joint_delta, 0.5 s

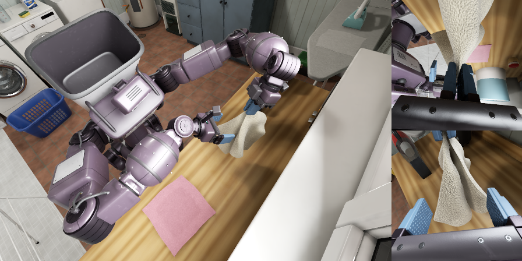R joints 142 53 -77 117 -115 45 -124, 650 130 238, 44 75 -50, 86 -51 0, 92. L joints 144 79 -79 87 137 -100 109, 702 217 289, -24 -41 -88, 86 -51 0, 7. Torso joints 77. Camera 879 -204 820, -43 37 -82, 76 64 -11

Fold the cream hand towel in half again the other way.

R493495503495488492501500 L497499498499503504514501 T501
